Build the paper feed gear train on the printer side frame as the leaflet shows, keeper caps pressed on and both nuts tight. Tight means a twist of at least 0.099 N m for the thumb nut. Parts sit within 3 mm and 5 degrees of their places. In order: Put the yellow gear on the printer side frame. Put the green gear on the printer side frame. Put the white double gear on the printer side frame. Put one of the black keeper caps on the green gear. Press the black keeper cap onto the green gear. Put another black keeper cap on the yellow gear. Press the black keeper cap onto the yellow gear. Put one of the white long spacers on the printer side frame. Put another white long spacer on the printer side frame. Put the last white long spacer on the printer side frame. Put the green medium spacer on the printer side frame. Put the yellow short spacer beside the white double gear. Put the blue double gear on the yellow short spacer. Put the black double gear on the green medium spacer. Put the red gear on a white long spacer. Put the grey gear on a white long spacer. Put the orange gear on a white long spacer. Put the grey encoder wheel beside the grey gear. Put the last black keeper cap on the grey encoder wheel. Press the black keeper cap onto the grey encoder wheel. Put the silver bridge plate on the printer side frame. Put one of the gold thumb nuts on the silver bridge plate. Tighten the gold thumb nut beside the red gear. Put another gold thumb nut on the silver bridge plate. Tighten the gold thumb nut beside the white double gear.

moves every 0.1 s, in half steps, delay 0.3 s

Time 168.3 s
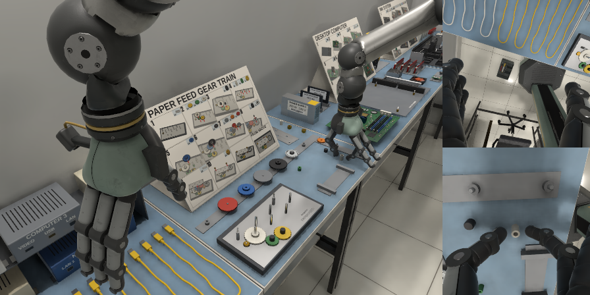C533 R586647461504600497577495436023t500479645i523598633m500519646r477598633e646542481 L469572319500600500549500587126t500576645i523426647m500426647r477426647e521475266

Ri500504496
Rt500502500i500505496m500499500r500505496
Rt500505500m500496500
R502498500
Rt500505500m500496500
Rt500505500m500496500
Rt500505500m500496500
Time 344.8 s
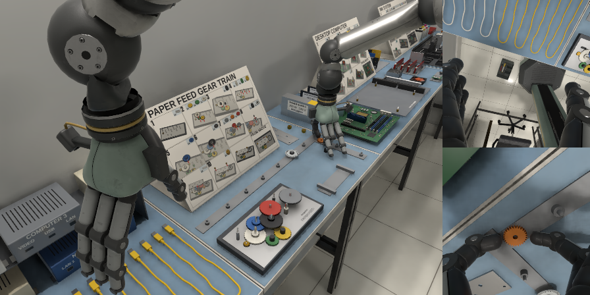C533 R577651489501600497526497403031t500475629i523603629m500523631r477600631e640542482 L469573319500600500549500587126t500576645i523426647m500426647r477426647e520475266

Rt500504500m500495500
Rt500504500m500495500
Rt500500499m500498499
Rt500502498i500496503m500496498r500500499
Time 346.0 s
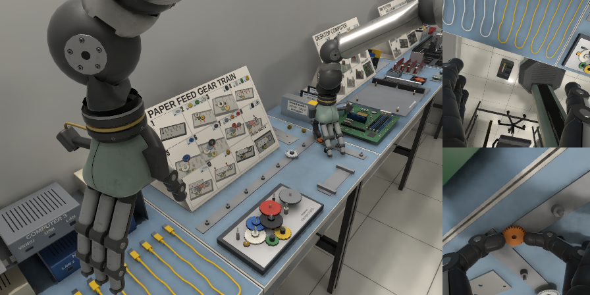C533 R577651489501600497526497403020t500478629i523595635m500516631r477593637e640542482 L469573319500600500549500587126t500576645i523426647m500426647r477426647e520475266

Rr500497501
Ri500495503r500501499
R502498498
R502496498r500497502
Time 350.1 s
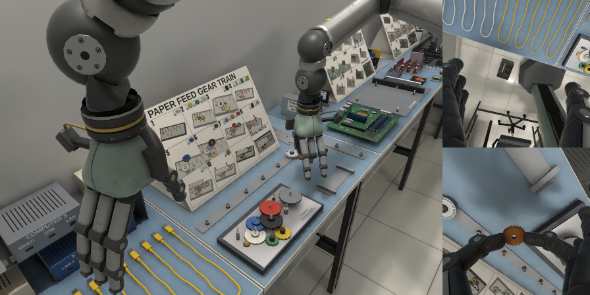C533 R546630431500600498518498402020t500478629i523583643m500516631r477585642e597532477 L469573319500600500549500587126t500576645i523426647m500426647r477426647e520475265

R465498424498502500500e423478453
R470498430500502500500e431486454
R474498433e439498456
R476502437e445506457
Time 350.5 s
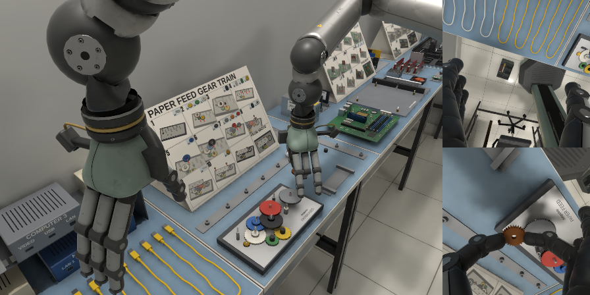C533 R540631416500600497516497401020t500478629i523583643m500516631r477585642e585531471 L469573319500600500549500587126t500576645i523426647m500426647r477426647e520475265

R481506447e456508463
R483512455
R488520471
R493524484
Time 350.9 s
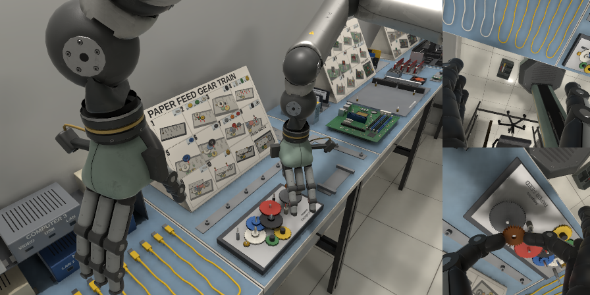C533 R533631401500600497515497401020t500478629i523583643m500516631r477585642e569530459 L469573319500600500549500587126t500576645i523426647m500426647r477426647e520475265

R498520496
R500512498
hold
hold
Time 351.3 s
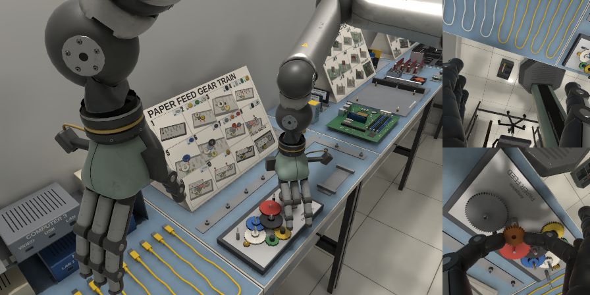C533 R531636397500600497515497401020t500478629i523583643m500516631r477585642e565533456 L468573319500600500549500587126t500576645i523426647m500426647r477426647e520475265

hold
hold
hold
R504500504
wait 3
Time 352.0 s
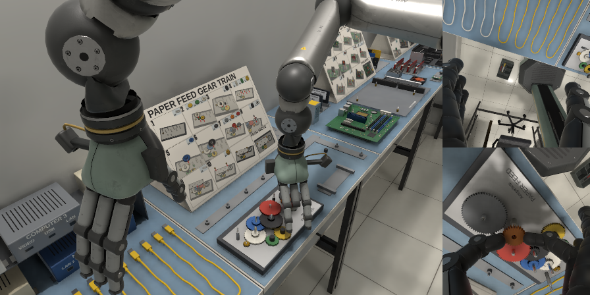C533 R531636397500600497515497401020t500478629i523583643m500516631r477585642e565534456 L469573319500600500549500587126t500576645i523426647m500426647r477426647e520475265

hold
R502500498
R502502498
R504502500
R504504502
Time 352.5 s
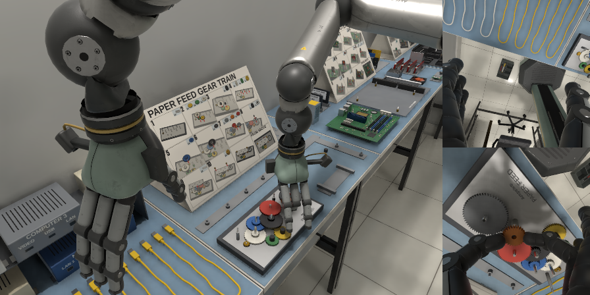C533 R531637397500600497515497401020t500478629i523583643m500516631r477585642e565534456 L469573319500600500549500587126t500576645i523426647m500426647r477426647e520475265

R502504502
R502504500
hold
R504502500
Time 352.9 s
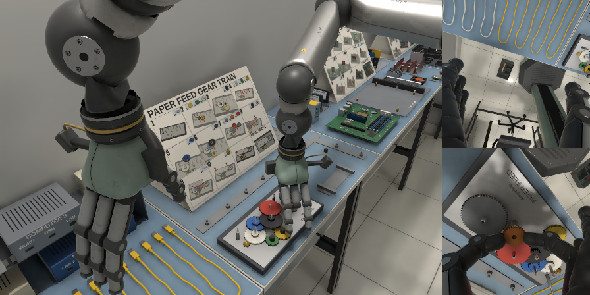C533 R531638397500600497515497401020t500478629i523583643m500516631r477585642e565534456 L469573319500600500549500587126t500576645i523426647m500426647r477426647e520475265

hold
R502502502
R502502502
R502504500
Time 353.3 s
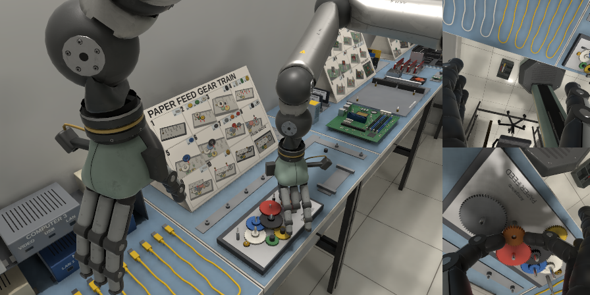C533 R531638397500600497515497401020t500478629i523583643m500516631r477585642e564535456 L469573319500600500549500587126t500576645i523426647m500426647r477426647e520475265

R504504500
R504504500
R504504500
R502498500
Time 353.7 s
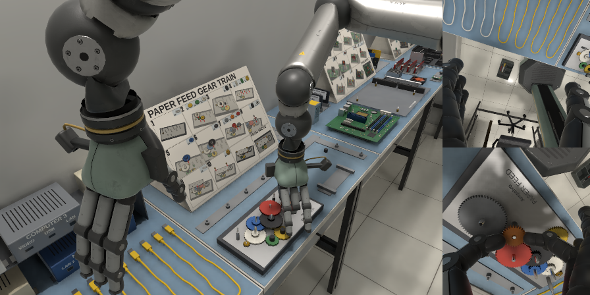C533 R531639396500600497515497401020t500478629i523583643m500516631r477585642e564536456 L469573319500600500549500587126t500576645i523426647m500426647r477426647e520475265

hold
R504496502
hold
hold
